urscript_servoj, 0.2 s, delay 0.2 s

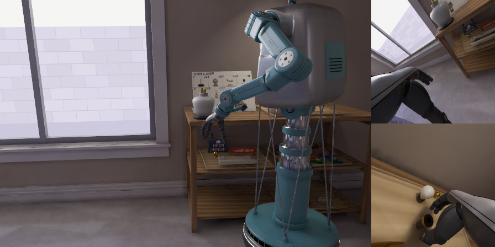R joints 63 80 -98 95 34 -60 117, 381 -583 798, 0 0 -100, 33 -94 0, 55, tips 15 12 124, 24 82 126, 7 82 125. L joints -56 22 20 126 34 -31 -5, 179 374 747, 0 0 -100, -100 0 0, 96, tips 15 12 123, 21 -106 124, 4 -106 125. Torso joints 323. Base. Camera -693 1260 1097, 75 -62 -22, -64 -77 -2
servoj([1.0991, 1.3978, -1.7037, 1.6591, 0.5986, -1.0418, 2.0362]) # right
rq_move(109) # right
set_thumb([0.015, 0.012, 0.124]) # right
set_index([0.024, 0.082, 0.126]) # right
set_middle([0.007, 0.082, 0.125]) # right
servoj([-0.9767, 0.3788, 0.3552, 2.1907, 0.5922, -0.5385, -0.0943]) # left
rq_move(0) # left
set_thumb([0.015, 0.012, 0.123]) # left
set_index([0.021, -0.106, 0.124]) # left
set_middle([0.004, -0.106, 0.125]) # left
set_torso([0.323])
set_base([0.000, 0.000, 0.0000])

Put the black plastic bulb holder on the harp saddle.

servoj([1.0872, 1.3723, -1.7173, 1.6259, 0.5871, -1.0219, 2.0573]) # right
rq_move(108) # right
set_thumb([0.015, 0.011, 0.124]) # right
servoj([-0.9775, 0.3790, 0.3565, 2.1923, 0.5928, -0.5393, -0.0937]) # left
set_base([0.000, 0.000, -0.0001])
